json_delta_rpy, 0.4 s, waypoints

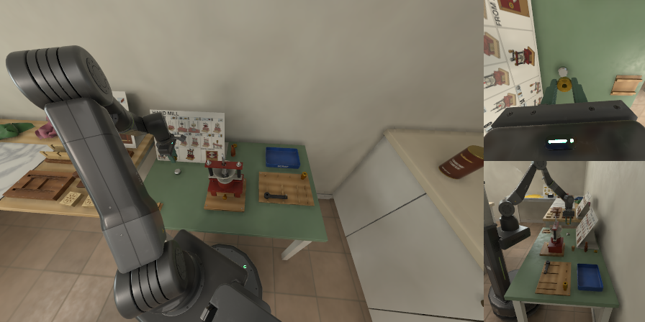R 439 -374 140, 1 0 -100, -51 86 -1, 28. Base. Head -61 50. Camera -131 -69 776, 31 -56 -77, -88 -48 0

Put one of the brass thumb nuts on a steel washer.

{"arm": {"position": {"x": -88.4, "y": -8.7, "z": 74.7}, "rotation": {"roll": 0.1, "pitch": 0.6, "yaw": 33.9}, "grip": 0.00}, "base": {"forward": 0.0, "left": 0.2, "turn_left": 0.0}}
